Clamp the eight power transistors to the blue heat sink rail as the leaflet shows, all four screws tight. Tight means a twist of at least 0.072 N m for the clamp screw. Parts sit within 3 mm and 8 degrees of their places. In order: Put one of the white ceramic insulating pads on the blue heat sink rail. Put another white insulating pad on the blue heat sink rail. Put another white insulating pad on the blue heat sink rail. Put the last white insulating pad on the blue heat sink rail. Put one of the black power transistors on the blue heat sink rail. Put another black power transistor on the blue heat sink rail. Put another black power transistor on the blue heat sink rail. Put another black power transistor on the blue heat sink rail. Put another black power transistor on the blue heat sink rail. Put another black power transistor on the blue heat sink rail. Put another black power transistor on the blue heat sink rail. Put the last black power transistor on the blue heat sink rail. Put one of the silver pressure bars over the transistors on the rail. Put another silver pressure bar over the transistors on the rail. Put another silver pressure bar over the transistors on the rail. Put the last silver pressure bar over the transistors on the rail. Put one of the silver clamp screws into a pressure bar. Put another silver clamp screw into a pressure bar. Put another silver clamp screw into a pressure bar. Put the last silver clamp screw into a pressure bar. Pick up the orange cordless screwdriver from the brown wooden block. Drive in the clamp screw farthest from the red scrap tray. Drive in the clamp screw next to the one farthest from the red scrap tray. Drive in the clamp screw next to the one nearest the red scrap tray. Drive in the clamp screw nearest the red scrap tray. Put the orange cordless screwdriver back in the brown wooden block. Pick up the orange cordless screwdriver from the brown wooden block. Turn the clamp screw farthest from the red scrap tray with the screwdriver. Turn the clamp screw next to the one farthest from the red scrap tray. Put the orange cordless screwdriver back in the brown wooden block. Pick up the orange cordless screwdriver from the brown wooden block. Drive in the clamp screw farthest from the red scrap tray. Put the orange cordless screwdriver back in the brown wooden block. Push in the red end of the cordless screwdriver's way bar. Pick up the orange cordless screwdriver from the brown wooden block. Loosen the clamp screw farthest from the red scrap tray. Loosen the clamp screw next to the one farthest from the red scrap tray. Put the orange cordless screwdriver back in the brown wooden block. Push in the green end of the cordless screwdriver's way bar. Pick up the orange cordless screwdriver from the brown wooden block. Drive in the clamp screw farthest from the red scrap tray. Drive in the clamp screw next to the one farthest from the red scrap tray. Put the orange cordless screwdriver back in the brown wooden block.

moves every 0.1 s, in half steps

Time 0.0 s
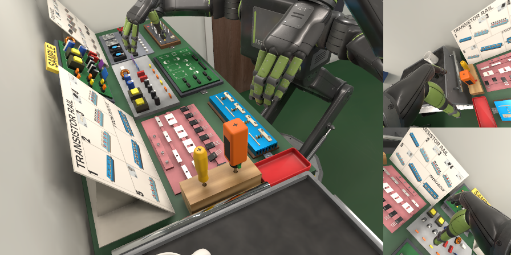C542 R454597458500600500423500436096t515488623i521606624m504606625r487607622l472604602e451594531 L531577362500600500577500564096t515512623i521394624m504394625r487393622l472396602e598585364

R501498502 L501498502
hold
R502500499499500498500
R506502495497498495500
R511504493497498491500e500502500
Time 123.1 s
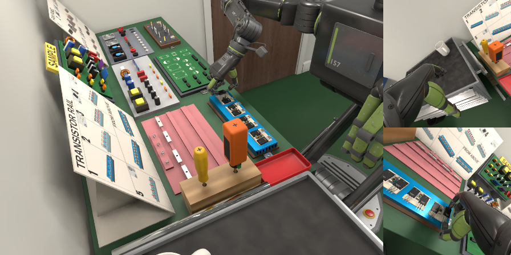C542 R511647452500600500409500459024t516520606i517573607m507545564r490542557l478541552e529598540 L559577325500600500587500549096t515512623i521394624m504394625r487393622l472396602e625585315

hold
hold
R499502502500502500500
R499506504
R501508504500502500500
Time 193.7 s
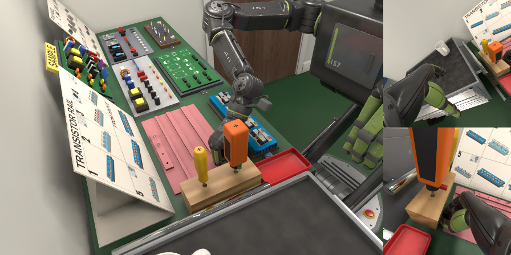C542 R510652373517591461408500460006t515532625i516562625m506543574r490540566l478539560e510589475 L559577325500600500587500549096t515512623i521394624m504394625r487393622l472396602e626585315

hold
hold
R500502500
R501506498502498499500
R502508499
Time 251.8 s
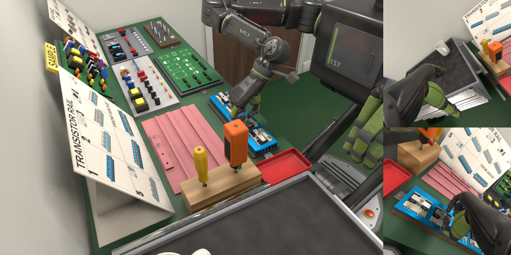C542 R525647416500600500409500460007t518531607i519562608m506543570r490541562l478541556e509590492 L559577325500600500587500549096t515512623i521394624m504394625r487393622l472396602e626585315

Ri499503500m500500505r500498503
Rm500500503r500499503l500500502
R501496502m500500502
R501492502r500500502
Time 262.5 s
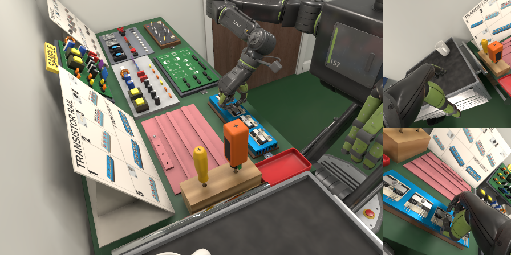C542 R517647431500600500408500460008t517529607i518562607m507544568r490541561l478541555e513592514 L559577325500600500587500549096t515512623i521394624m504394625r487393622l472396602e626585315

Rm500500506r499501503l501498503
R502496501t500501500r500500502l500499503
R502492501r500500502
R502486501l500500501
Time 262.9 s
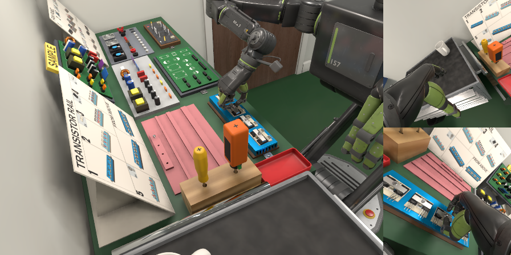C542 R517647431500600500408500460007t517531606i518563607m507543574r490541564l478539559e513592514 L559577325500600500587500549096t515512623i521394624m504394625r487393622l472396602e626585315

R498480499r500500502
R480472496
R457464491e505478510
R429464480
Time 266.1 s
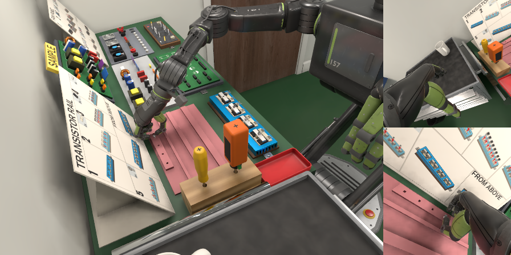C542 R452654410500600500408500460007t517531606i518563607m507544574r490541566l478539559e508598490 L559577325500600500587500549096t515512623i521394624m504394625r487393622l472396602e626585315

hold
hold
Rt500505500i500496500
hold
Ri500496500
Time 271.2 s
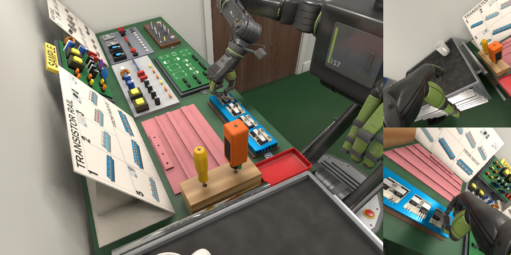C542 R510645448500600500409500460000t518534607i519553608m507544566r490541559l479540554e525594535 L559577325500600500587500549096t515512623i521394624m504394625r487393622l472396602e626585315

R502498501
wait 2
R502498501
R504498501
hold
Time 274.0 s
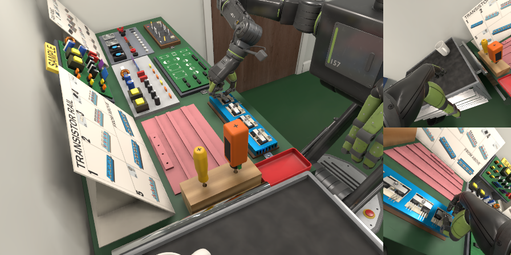C542 R510646448500600500409500460008t518531606i518563608m507543573r490541563l478540557e524595534 L559577325500600500587500549096t515512623i521394624m504394625r487393622l472396602e626585315

R501488502m500500501r500500502
R499480502r500500502
R500462500498496501500l501500501
R501446498498490499500r500499501
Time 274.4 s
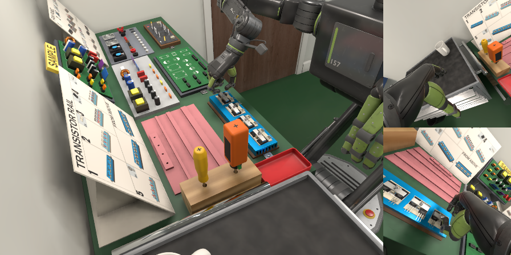C542 R510640448500600499409499458007t518531607i518563608m507543574r490541565l478540558e525593535 L559577325500600500587500549096t515512623i521394624m504394625r487393622l472396602e626585315

R501434490500480500500r500499501l501499501
R499430481500470500500
R500430473500464500500r500500501e499476496
R504434468500462500500e495472488
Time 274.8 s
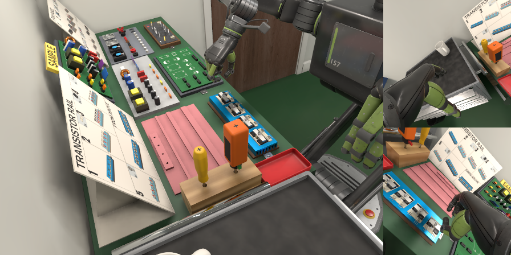C542 R510624442500600499424499435007t518531606i518563608m507543574r490540566l479539559e525587534 L559577325500600500587500549096t515512623i521394624m504394625r487393622l472396602e626585315

R505438464500464500500
R504440459500464500500
R504442453500462500500
R502446451500462500500
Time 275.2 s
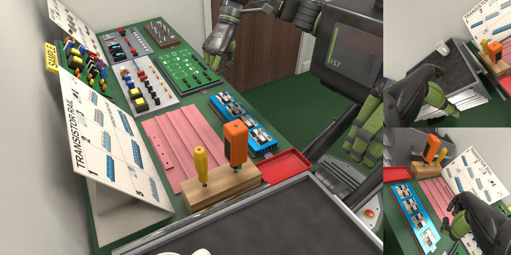C542 R510613433500600500442500418007t518531606i518563608m507543574r490540566l479539559e522584529 L559577325500600500587500549096t515512623i521394624m504394625r487393622l472396602e626585315

R501450448499464502500
R504454447498464501500
R504458445498464499500
R503462442500464500500
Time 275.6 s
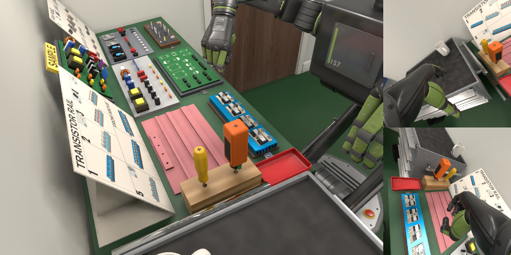C542 R511603421500600499467499406007t518531606i518563608m507543574r490540566l479539559e518579518 L559577325500600500587500549096t515512623i521394624m504394625r487393622l472396602e626585315

R504464439500464500500e482478434
R505464435500464500500
R503468434499464502500
R503472434498464501500
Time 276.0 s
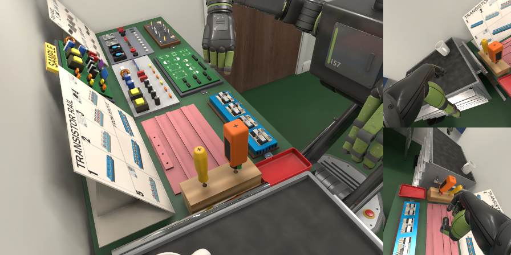C542 R511596406500600500495500400007t518531606i518563608m507543574r490540566l479539559e514575502 L559577325500600500587500549096t515512623i521394624m504394625r487393622l472396602e626585315

R504476432498464499500
R506478433500464500500
R508480433500464500500
R508482433500464500500e508492412
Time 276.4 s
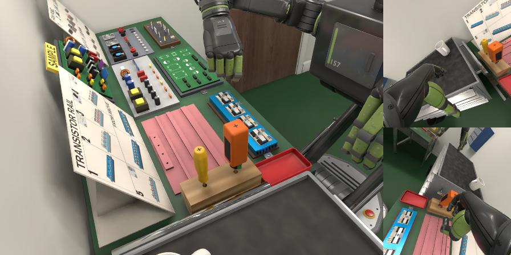C542 R512592391501600500522500403007t518531606i518563608m507543574r490540566l479539559e512575484 L559577325500600500587500549096t515512623i521394624m504394625r487393622l472396602e626585315

R506486433498464501500e513492410
R505490428498466501500e521494404
R507494416499480502500
R507496408499492502500
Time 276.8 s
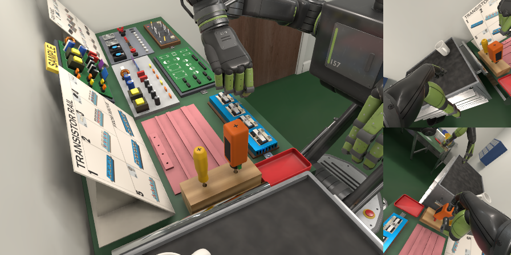C542 R513590372500600500542500409007t518531606i518563608m507543574r490540566l479539559e517573462 L559577325500600500587500549096t515512623i521394624m504394625r487393622l472396602e626585315

R509500421
R507504442
R502502471
hold
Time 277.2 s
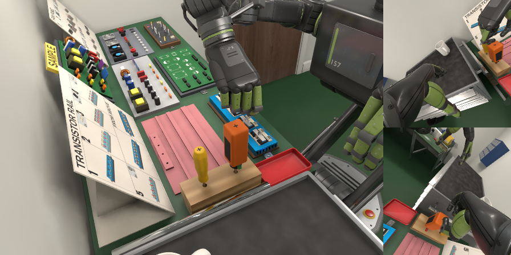C542 R514591361500600500542500409007t518531606i518563608m507543574r490540566l479539559e524572447 L559577324500600500587500549096t515512623i521394624m504394625r487393622l472396602e625585315

R499498504
hold
hold
Rt500497504i499503505m499500504r500500501
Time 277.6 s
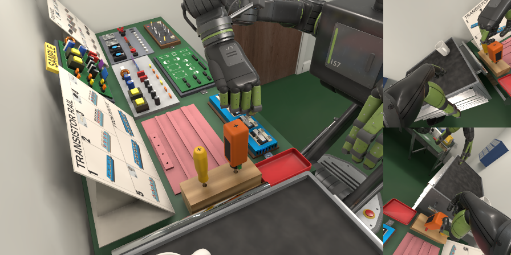C542 R514591361500600499542500409007t518531607i518563608m507543574r490540566l479539559e524572447 L559577325500600500587500549096t515512623i521394624m504394625r487393622l472396602e626585315

Rt500486514i498517516m499502520r500498512l501498506
Rt501474518i500531517m498522542r499509538l501500526
Rt498465511i502532509m497555544r495543553l497524546
Rt498471502i505523500m499552527r498565538l491558537
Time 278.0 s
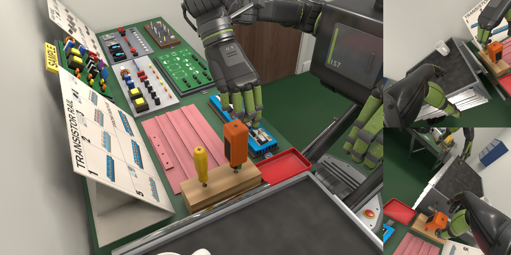C542 R514591361500600499542500409076t517499625i518598626m503580624r487565618l477550601e524572447 L559577325500600500587500549096t515512623i521394624m504394625r487393622l472396602e626585315

Rt497484498m500534507r499548515l493558516
Rt498493499i502505499m501517500r501523500l497534498
Rr500510498l500513495
Rr500507499l500508496
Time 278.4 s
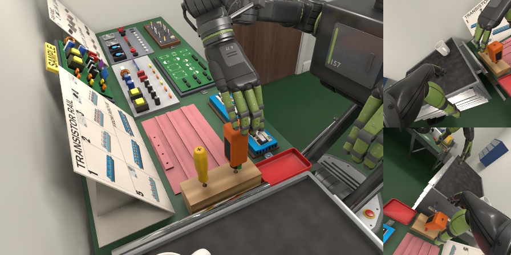C542 R514591361500600499542500409096t515488623i521606624m504606626r487604622l472600605e524572447 L559577325500600500587500549096t515512623i521394624m504394625r487393622l472396602e626585315

R501504502t500508502i500488502m500491500r500493499l500495502
R499522502t500516501i500488501m500488499r500488500l500494503
R499540502i500487500m500489500r500489500l500494503
R499552502501500498500t500502500i500501500m500501500r500496500l500498501
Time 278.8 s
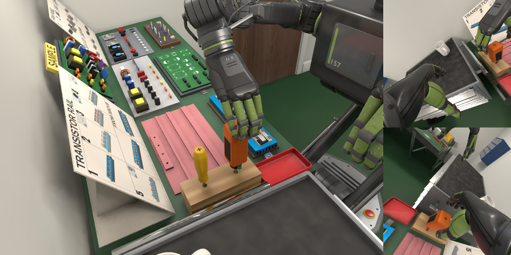C542 R514598361500600499542500409075t515503624i521592625m504594625r487593622l472596607e523575448 L559577325500600500587500549096t515512623i521394624m504394625r487393622l472396602e626585315

R499556504t501514500i500492500m500494500r500496500l501496502e483528514
R499554504t500502500i500497500m500495500l501498501
R499546504l500498501
R501534502
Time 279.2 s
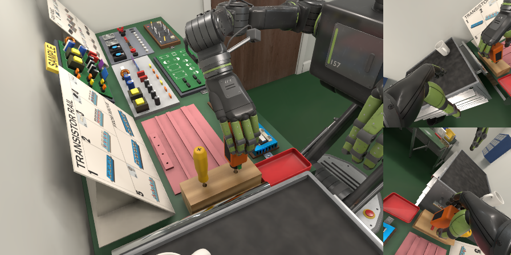C542 R513609361501600500542500409069t515505624i521589626m504590625r487590622l472592608e519581451 L559577325500600500587500549096t515512623i521394624m504394625r487393622l472396602e625585315

R501520502t500498500
R499506502
hold
R501498502
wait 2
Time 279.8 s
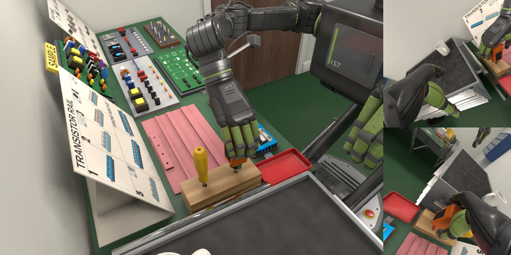C542 R513611361500600500542500409071t515504624i521589626m504590625r487590622l472592608e518583452 L559577325500600500587500549096t515512623i521394624m504394625r487393622l472396602e626585315

hold
R501498504
hold
R501498504
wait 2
Rt500502500i500498500m500498500r500498500l500498501
Rt500504500i500496500m500495500r500495500l500495501
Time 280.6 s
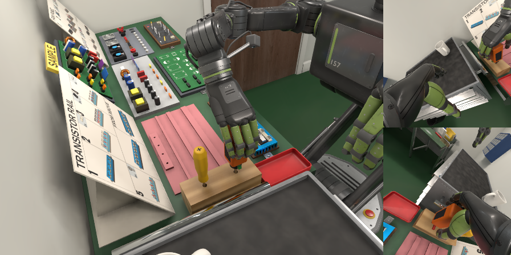C542 R513611361500600500542500409070t515504625i521589626m504590625r487590622l472592608e518583452 L559577325500600500587500549096t515512623i521394624m504394625r487393622l472396602e625585315

Rt500504500i500496500r500495500
Rt500504500i500496500m500495500r500495500l500495500
Rt500504500i500496500m500495500r500495500l500495500
Rt500504500i500496500m500495500r500495500l500495500
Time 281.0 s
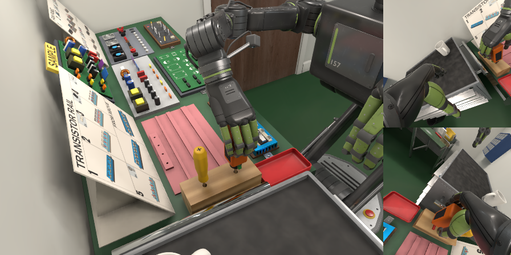C542 R513611361500600500542500409059t515509625i521584626m504583626r487583622l472584609e518583452 L559577325500600500587500549096t515512623i521394624m504394625r487393622l472396602e625585315

Rt500504500i500495500m500495500r500495500l500495500
Rt500504500i500495500m499495500r500495500l500496500
Rt500504500i500495500m499495500r500495500l500495500
Rt500504500i500495500m500495500r500495500l500495500
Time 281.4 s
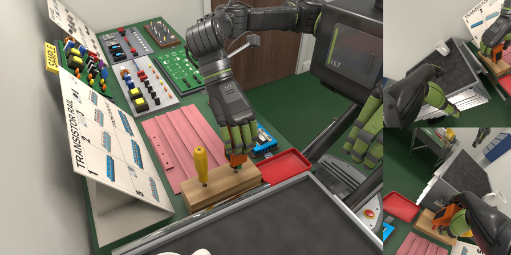C542 R513611361500600500542500409048t515514624i521577626m504577626r487577622l472578609e518583452 L559577325500600500587500549096t515512623i521394624m504394625r487393622l472396602e625585315

Rt500504500i500495500m500494500r500495500l500495500
Rt500504500i500494500m500494500r500495500l500495500
Rt500505500i500494500m500499500r500495500l500495500
Rt500500499i500494500r500495500l501495500
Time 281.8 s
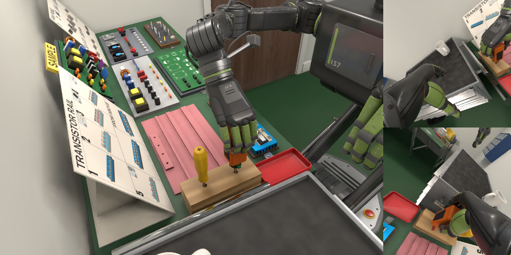C542 R513611361500600500542500409040t515517625i521572626m504572626r487571622l472571609e518583452 L559577324500600500587500549096t515512623i521394624m504394625r487393622l472396602e626585315

Rt501512498i500494499m500496499r500498499
Rt502528493i500487496m500491497r500496499
Rt504542485i500480493m501488496r501494498l500499500
Rt504542485i500478493m501488496
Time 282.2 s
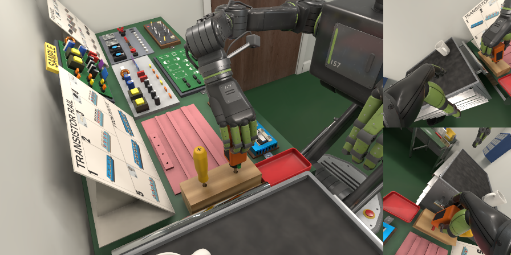C542 R513611361500600500542500409036t516520624i521571625m504571625r487570622l473568609e518583452 L559577325500600500587500549096t515512623i521394624m504394625r487393622l472396602e625585315

Rt503542484i499476492m501486495l500498500
hold
Rm500486496
R501496502
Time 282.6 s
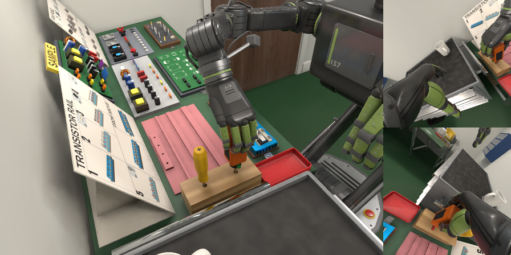C542 R513611361500600500542500409036t516520624i520571625m504571625r488570621l473566609e518583452 L559577325500600500587500549096t515512623i521394624m504394625r487393622l472396602e625585315

R501476502
R503450503
R503418505
R502396509
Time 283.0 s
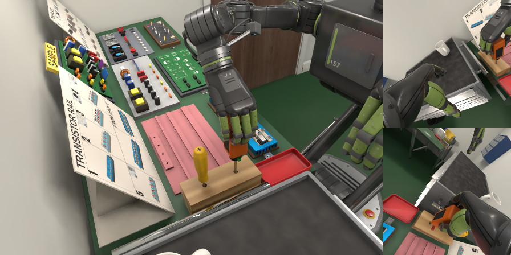C542 R513602361501600500542500409036t516520624i520571625m504570626r488570621l473566609e521579450 L559577324500600500587500549096t515512623i521394624m504394625r487393622l472396602e626585315

R500410540e510450516
R500446582
R494474609
R492484615
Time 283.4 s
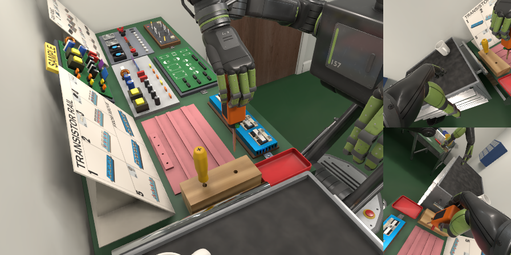C542 R513589376500600500542500409036t516520624i520571625m504570626r488570621l473566609e517572462 L559577325500600500587500549096t515512623i521394624m504394625r487393622l472396602e625585315

R494490611e471510602
R495492605e480508594
R497496606t501541484r500495499e488510597
R498502610
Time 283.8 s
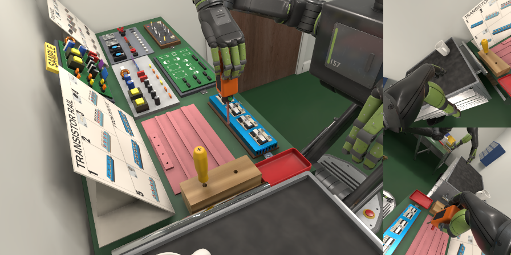C542 R512588399500600499542499409036t516520624i520571625m504570626r488570621l473566609e512575484 L559577324500600500587500549096t515512623i521394624m504394625r487393622l472396602e626585315

R499504613500502500500
R500506611
R501508609
R501510607e518522591
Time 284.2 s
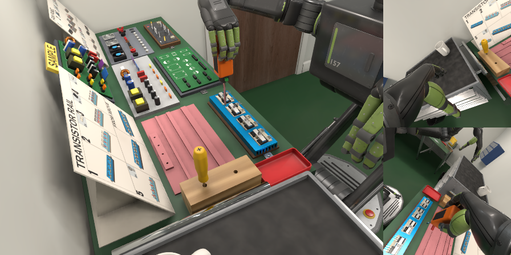C542 R512590423500600499541499409036t516520624i520571625m504570626r487570622l473566609e513580506 L559577325500600500587500549096t515512623i521394624m504394625r487393622l472396602e626585315

R501516607
R504522606502502499500
R505526587
R508530563
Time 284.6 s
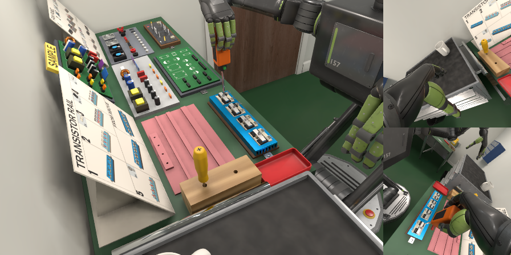C542 R512595445500600499540499408036t516520624i520571625m504570626r487570622l473566609e519587525 L559576325500600500587500549096t515512623i521394624m504394625r487393622l472396602e626585315

R509520534
R507506512
hold
hold
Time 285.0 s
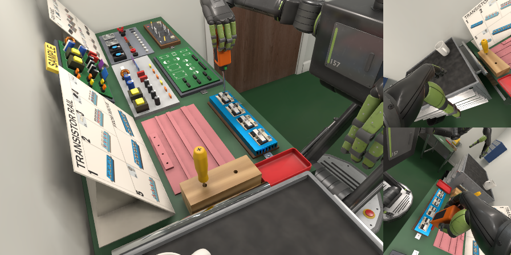C542 R513598449500600500540500408036t516520624i520571625m504570626r487570622l473566609e522589529 L559577325500600500587500549096t515512623i521394624m504394625r487393622l472396602e626585315

hold
hold
Rt500541484m501486495r501494498
R502496499
hold
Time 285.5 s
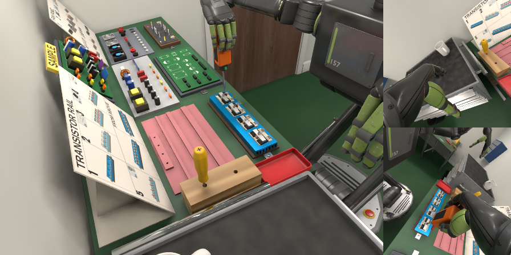C542 R513598449501600500540500408036t515520624i520571625m504570626r488570622l473566609e522589529 L559577325500600500587500549096t515512623i521394624m504394625r487393622l472396602e626585315

R502496499
hold
hold
R498498499
R495502496
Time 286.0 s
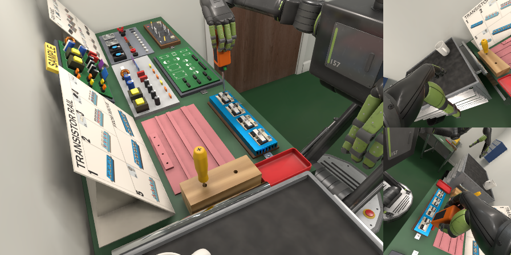C542 R512598449501600500540500408036t515520624i520571625m504570626r488570621l473566609e521589529 L559577325500600500587500549096t515512623i521394624m504394625r487393622l472396602e626585315

R497504497
R502504501
R504506501
R502508501
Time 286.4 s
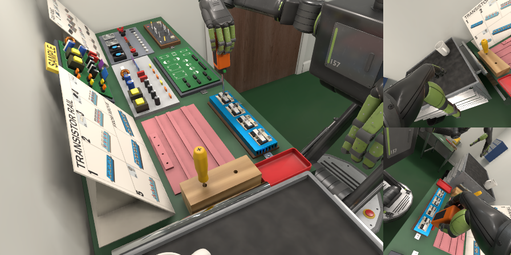C542 R512601448501600500540500408036t515520624i520571625m504570626r488570621l473566609e521590529 L559577325500600500587500549096t515512623i521394624m504394625r487393622l472396602e626585315

R502510501
R502512501
R502514501500500500500
R499514502t502541484i500477493r500495499
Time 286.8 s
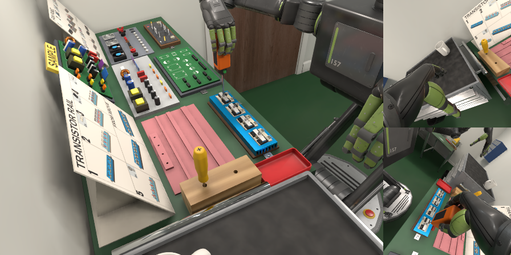C542 R513601448500600499540499408036t514520624i520570625m504570626r488570621l473566609e522590530 L560576325500600500587500549096t515512623i521394624m504394625r487393622l472396602e626585315

R498514501
R498514499
R498516499
hold
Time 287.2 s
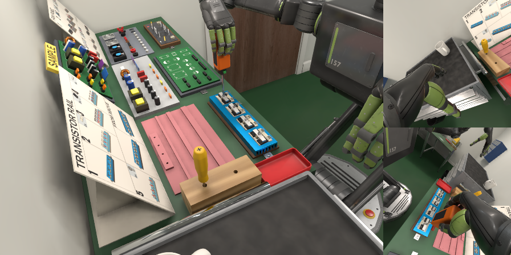C542 R512601448500600499540499408036t514520624i520570625m504570626r488570621l473566609e522590530 L560577325500600500587500549096t515512623i521394624m504394625r487393622l472396602e626585315

hold
hold
hold
hold
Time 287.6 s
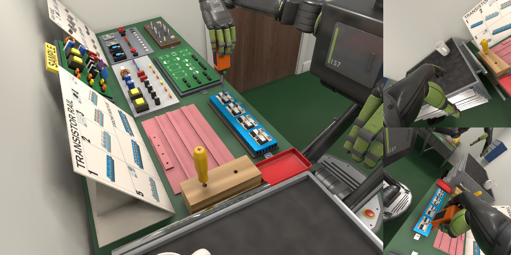C542 R512601448500600499540499408036t514520624i520570625m504570626r488570621l473566609e522590530 L560576325500600500587500549096t515512623i521394624m504394625r487393622l472396602e626585315

hold
R498516501
hold
R499516504
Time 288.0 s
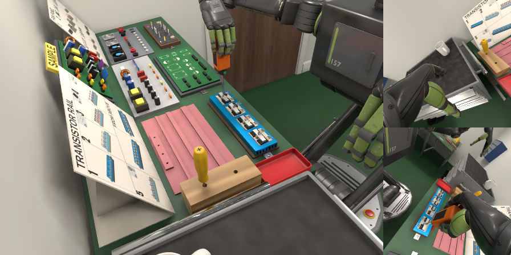C542 R512602448500600499540499408036t514520624i520570625m504570626r488570621l473566609e522590530 L560576325500600500587500549096t515512623i521394624m504394625r487393622l472396602e626585315

hold
hold
hold
hold
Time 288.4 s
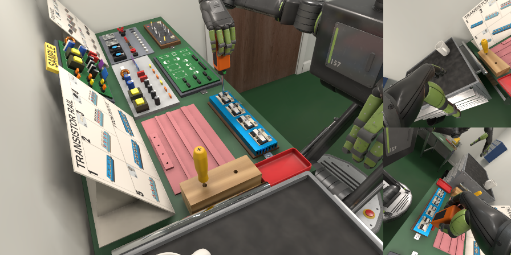C542 R512602448500600499540499408036t514520624i520570625m504570626r488570621l473566609e522590530 L560576325500600500587500549096t515512623i521394624m504394625r487393622l472396602e626585315

hold
hold
Rt503541485m500486495
R499514502
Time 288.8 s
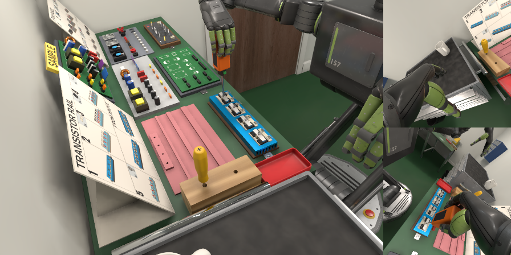C542 R512602448500600499540499408036t512519624i521569625m504571626r488572622l473566609e522591530 L560576325500600500587500549096t515512623i521394624m504394625r487393622l472396602e626585315

Rt506542484i500479493
hold
Rt514544484i499484495
Rt518544484r500492498
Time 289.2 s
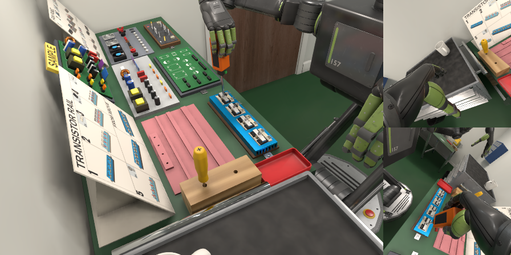C542 R513602449500600499541499409034t501518623i522564624m505570625r488575622l473566609e522591530 L560576325500600500587500549096t515512623i521394624m504394625r487393622l472396602e625585315

Rt522545484i499488496
R496510499t524545484
hold
Rt524545483i498486496
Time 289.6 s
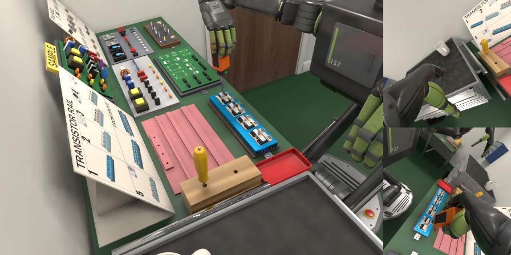C542 R512602448500600499542499409035t505518623i522566624m505571625r487574622l473566609e522591530 L559576325500600500587500549096t515512623i521394624m504394625r487393622l472396602e626585315

hold
Rt524546482
hold
hold
